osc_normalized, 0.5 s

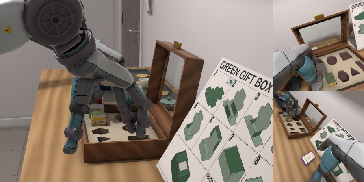R 647 -565 165, 0 0 -100, 85 53 0, 119, tips 21 -14 152, 30 130 154, 6 130 155. L 705 -84 113, -2 -27 -96, -100 -8 5, 22, tips 22 -29 153, 22 -88 154, 9 -56 78. Base. Camera 582 -1235 423, 17 95 -26, 98 -17 1

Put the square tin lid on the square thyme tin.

[0.000, 0.000, 0.000, 0.000, 0.000, 0.000, -1.00, 0.000, 0.000, 0.000, 0.000, 0.000, 0.000, 0.000, 0.000, 0.000, -0.121, -0.057, -0.013, -0.445, -0.053, -0.048, 0.89, 0.000, 0.000, 0.000, 0.000, 0.000, 0.000, 0.000, 0.000, 0.000, 0.000, 0.000, 0.000]
